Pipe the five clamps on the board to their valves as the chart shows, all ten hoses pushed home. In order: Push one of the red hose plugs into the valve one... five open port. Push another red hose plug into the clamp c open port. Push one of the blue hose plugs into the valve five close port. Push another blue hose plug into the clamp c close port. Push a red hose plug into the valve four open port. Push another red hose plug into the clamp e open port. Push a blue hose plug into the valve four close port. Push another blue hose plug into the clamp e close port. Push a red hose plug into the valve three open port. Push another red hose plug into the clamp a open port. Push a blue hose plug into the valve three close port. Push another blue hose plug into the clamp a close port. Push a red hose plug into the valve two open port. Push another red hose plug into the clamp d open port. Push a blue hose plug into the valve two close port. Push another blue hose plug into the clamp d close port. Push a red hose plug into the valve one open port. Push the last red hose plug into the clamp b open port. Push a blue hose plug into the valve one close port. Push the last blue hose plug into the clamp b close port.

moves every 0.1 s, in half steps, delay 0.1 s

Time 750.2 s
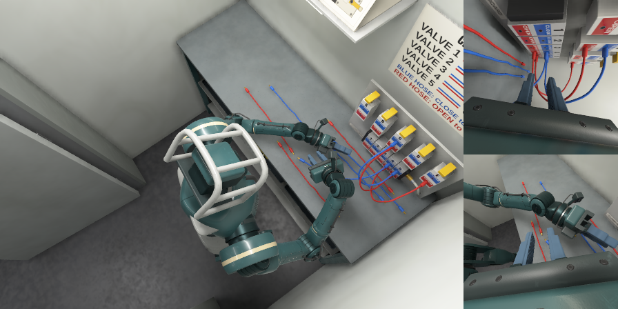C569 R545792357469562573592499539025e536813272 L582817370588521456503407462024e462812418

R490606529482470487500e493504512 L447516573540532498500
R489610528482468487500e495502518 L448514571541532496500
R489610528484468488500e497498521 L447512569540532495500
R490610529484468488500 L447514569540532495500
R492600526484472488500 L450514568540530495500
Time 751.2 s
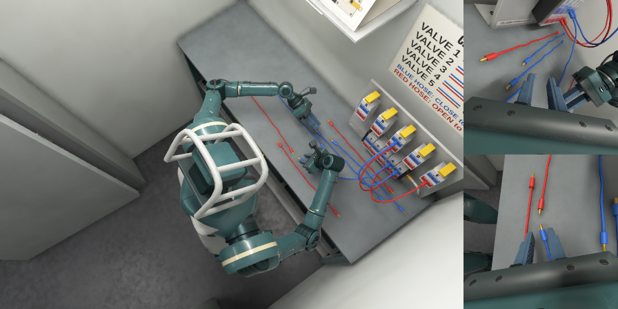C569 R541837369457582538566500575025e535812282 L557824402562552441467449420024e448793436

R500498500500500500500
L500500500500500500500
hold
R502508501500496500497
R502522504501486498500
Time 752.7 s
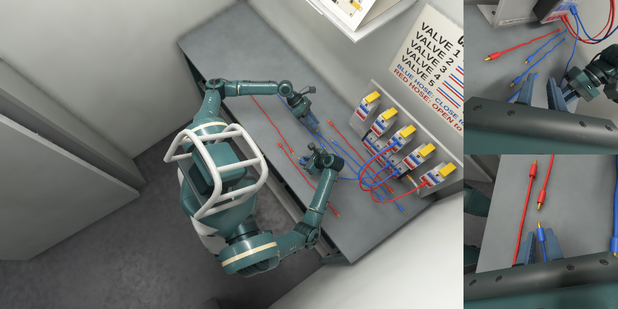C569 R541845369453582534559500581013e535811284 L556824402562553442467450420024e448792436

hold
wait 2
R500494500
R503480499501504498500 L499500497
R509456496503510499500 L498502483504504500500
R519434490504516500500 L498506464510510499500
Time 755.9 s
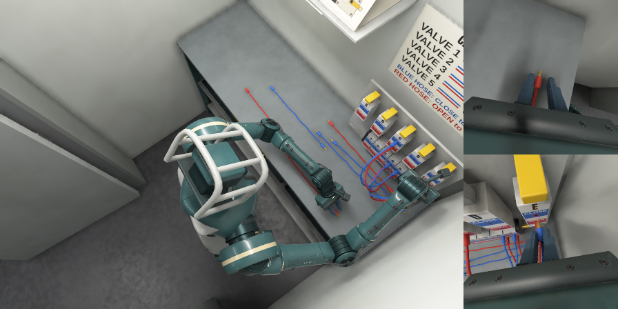C569 R635778322554581524556486418011e560779268 L571839310536582455422500437024e502803390

hold
hold
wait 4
R504500505500502500500 L499514502501502498500
R509500508 L500528504
R511500509 L500532504
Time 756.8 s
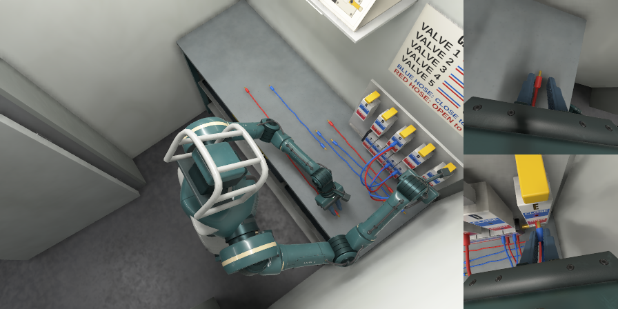C569 R635779322554581523556486418011e560778269 L571841310536582455422500438024e502804390

R512500507 L499526502
R512500507 L500522500
R512500507 L500518500e502498501
R513502510 L501510498e503496502
R518502513500500500500 L502504501500500500477e501500498
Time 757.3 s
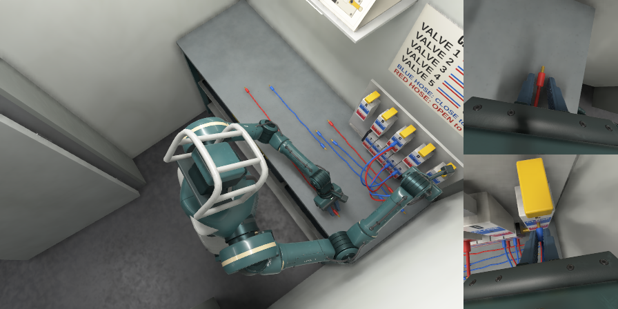C569 R638779324554581523556486418011e561775271 L571846311536582455422501438024e501805391

R522502515
R522502515
R520502514
hold
R505502503
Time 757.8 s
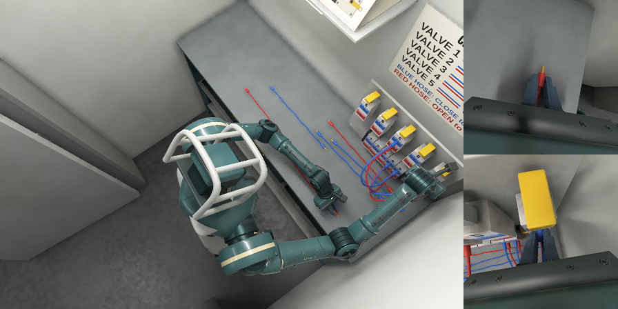C569 R640779325553582522556486418011e561773274 L571846311536582455422501438011e501805390

R498502499
R497502498
hold
hold
R497502501499500502513 L502506501502500501500
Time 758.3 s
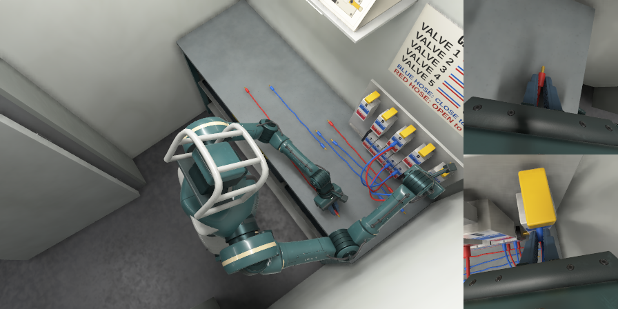C569 R640779325555580523555486418011e561775272 L571846311536582455422500438011e501805391

hold
hold
R501500498
R499498497 L500504500
R492490498 L500496500
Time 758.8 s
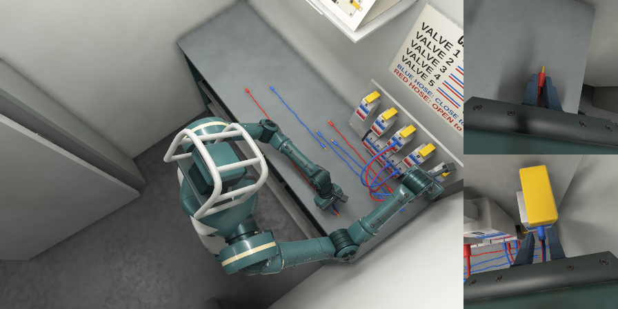C569 R639779325554581523555486418024e561775272 L571846311536582455421501438011e501805390

R479480497503500499500 L501486503499498502500
R450470506507496495497 L504472509493494500500
R425466519515492490500 L506466517486488501500
R405468538520488486500 L509468528477480503500
R391472550525484484500 L514474540470474504500
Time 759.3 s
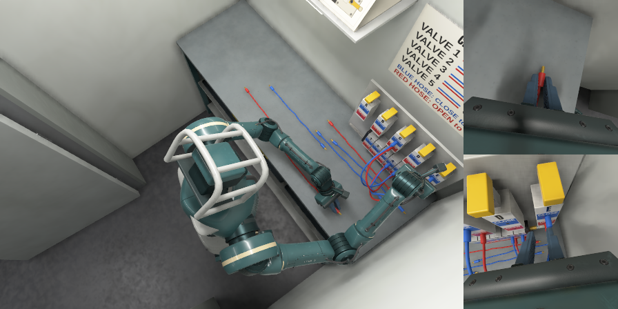C569 R626772328558575532558489419021e558783268 L572841314538579452426495433011e498806394

R385474556528482484500 L515478546465470505500
R384472558529484482500 L518482549462466506500
R387472557527484481500 L520482550462464506500
R390474555526484483500 L517484551462466506500
R413480543521486487500 L517484551462466506500
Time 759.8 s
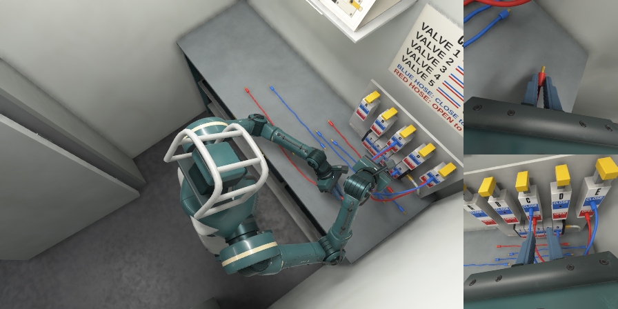C569 R595764342562554557569497427021e551798270 L577835327552563441451466420011e486812402

R442486529515490490500 L519484552462464506500
R470492515 L518484549462466506500
R490498506503498499500 L518484549463466504500
L517484551463464504500
L516484553464464507500
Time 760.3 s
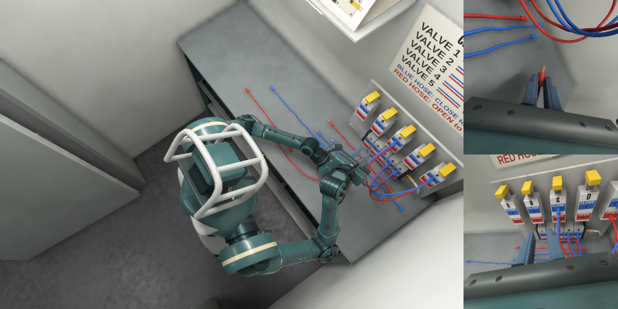C569 R584761347562544565573500431021e548801272 L581830341569544442479436426011e474818402

L517484551462466506500
L518486549462466506500
L521488549464466507500
L526490543465466505500
L541498528468470504500
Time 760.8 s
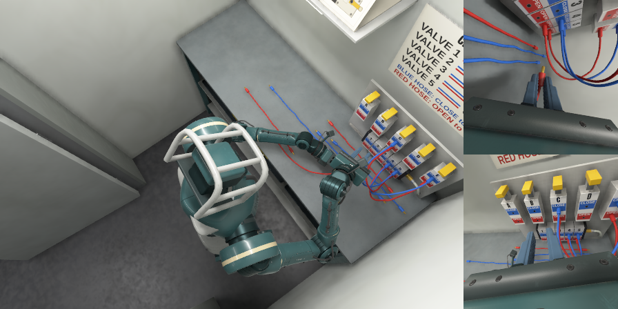C569 R584761347561544565573500432021e548801272 L586826355584530454504413451011e468824395

L558504515472474505500
L571508504477478503500
L576514495483482502500
L567512492489488503500
L551508492495494501500
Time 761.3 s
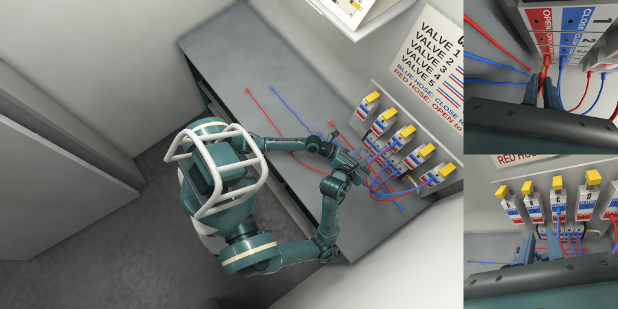C569 R584761347562544565573500431021e548801272 L603828357592523467515404474011e480823382

L532506496497496501500
L517502498
L507500500
hold
L500500500
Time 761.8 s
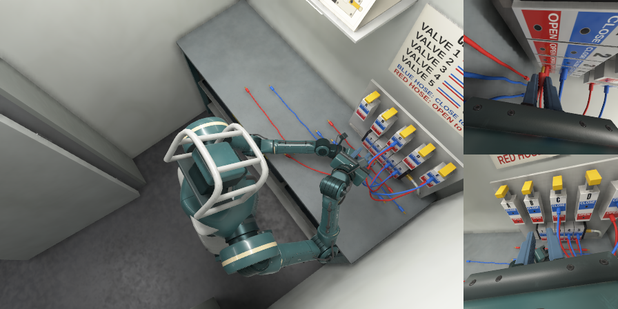C569 R584761347562544565573500432021e548801272 L610830357592523469516404477011e485821380

hold
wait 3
L507498504
L512498507
L512500507
L509502508
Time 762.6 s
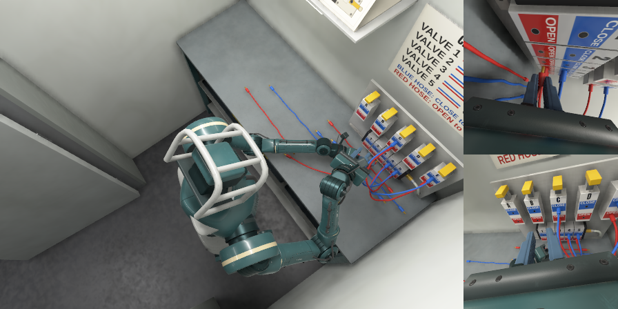C569 R584761347561544565573500432021e548801272 L611829358592523469516404477011e486820381

L509500508
L511500509
R495504501500496500500 L513500510
R487508506497490501500 L515500513
R478516510497482501500 L519500515
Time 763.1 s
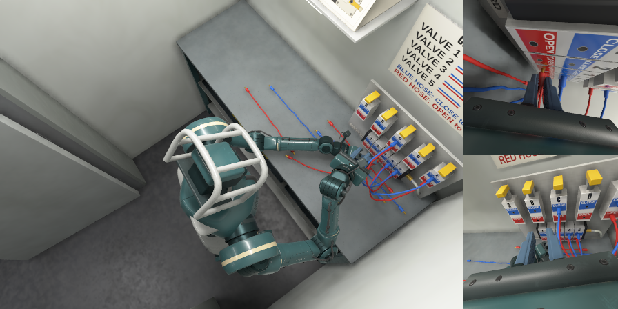C569 R583762348560544567574500433021e548801271 L614829360592523468516404477011e489817384

R470522513496474502500 L520500518
R463526516495470501500 L520500518
R460528518495466501500
R455530518495466501500 L506500506
R456530516495466501500 L498500499
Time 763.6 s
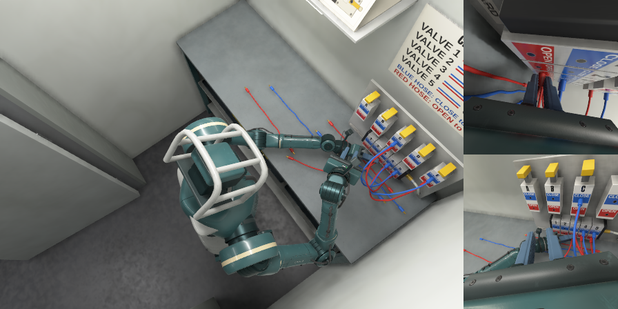C569 R573768351540548578589498455021e545805267 L615829361592523467516404477011e490816385

R455530518495464501500 L497500498
R452528516495464501500
R452526516495466501500
R453528514492466502500
R452528516493464500500
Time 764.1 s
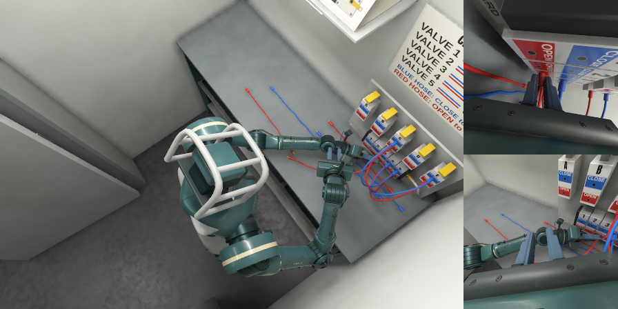C569 R560776356512553584599498487021e544807266 L615829360592523469516404477011e490817383

R453526517495464501500
R453526514495466501500
R453526514495466501500
R455524514495468501500
R463522513495472501500e495504518
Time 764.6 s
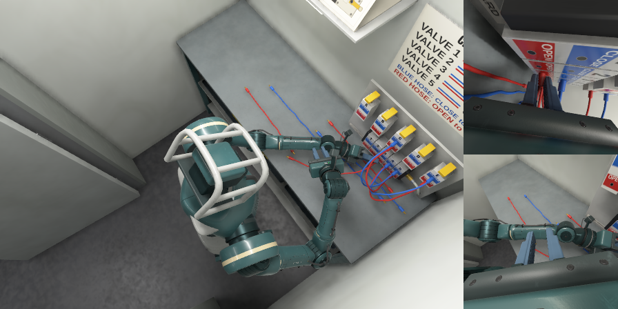C569 R547783360484557580598499520021e543808268 L615829360592523469516404477011e490817383

R472516509497480501500
R483510506497488501500
R492504502
R497500501500498500500
R498500499
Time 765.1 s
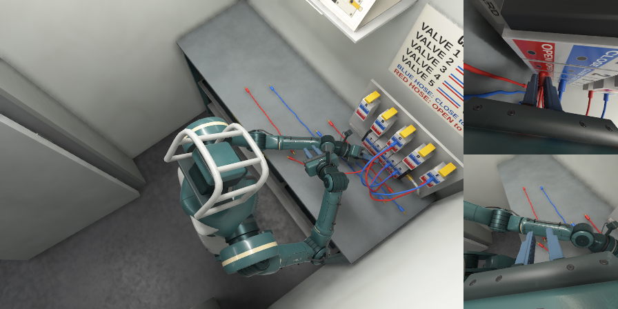C569 R542786362473559576594500534021e542808270 L615829360592523469516404477011e490817383

hold
L497500498500500500513
hold
hold
hold
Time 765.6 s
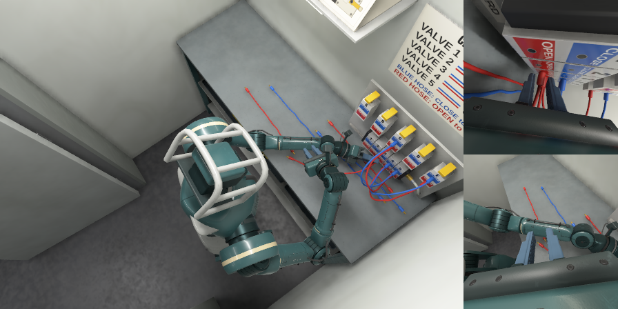C569 R541786362472559576594500534021e542808270 L615829360592523469516404477024e489817383

L497500501
L490498501
L478496506
L455490511
L433484517
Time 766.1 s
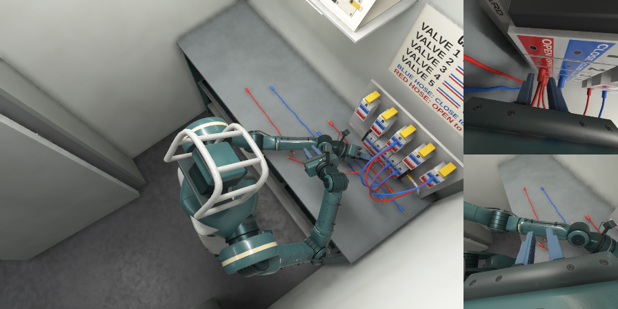C569 R541786361472559576594500534021e542808270 L609828361592523469516404477024e484821384

R500500500 L412480526501502498500e421532529
R499504502498498499506 L401480533503504499497e412524544
R494526506495492497500 L404482542510510499500
R487554511492482493500 L415486548520516498500
R481584517487472490500 L429494556527524497500
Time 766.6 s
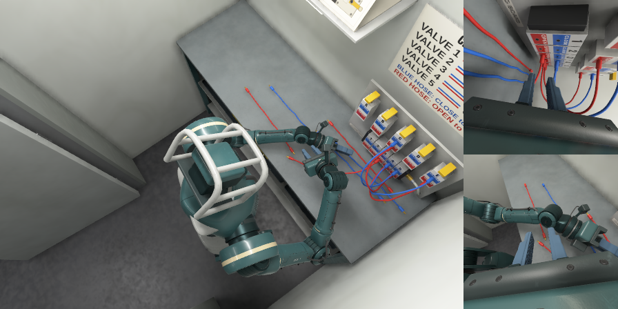C569 R540792363469562572591499540027e541809270 L584823371590525465513406468021e462825398

R475604520482464487500 L439498562532530496500
R472612521480460486500 L444500569537534496500
R472612521480462486500 L446502570539534497500
R473610524483464486500 L446500570539534497500
R474606522485468487500 L446500570537534496500
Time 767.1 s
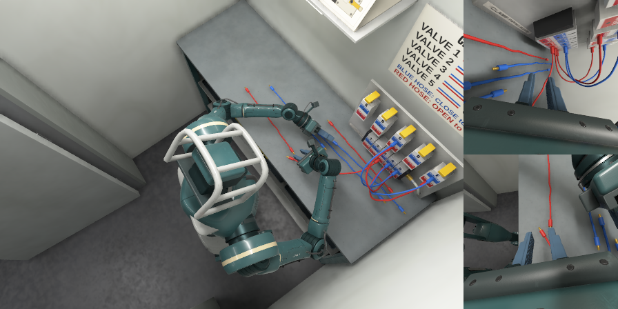C569 R533823369456577546571498570027e540809276 L568823389578538450497423437021e451809424

R478588518489476491500 L446502570537534496500
R483564513492484493500 L447504569537532496500
R489534507 L453502563535530495500
R496510502 L458502554532528497500
L468502539523520500500
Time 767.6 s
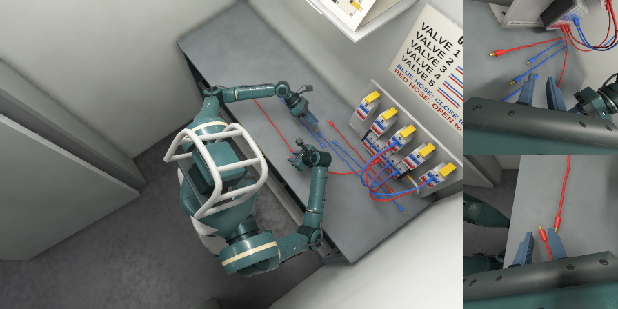C569 R529837372455582535561500579027e537810281 L554824407564553444473448419021e444798432

R503500499500500500500 L481500526514512499500
L490500513
hold
L500502500500500500500
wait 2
R498514503
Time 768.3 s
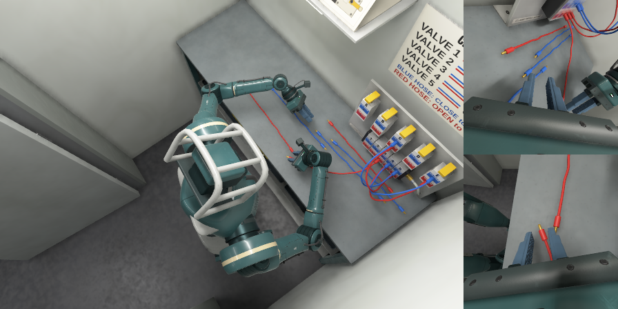C569 R529838372455582535561500579027e537810281 L551824410561556444468453418021e443797433

R498528508
R499530506499498502500
R499526502
R500524500
R500520500
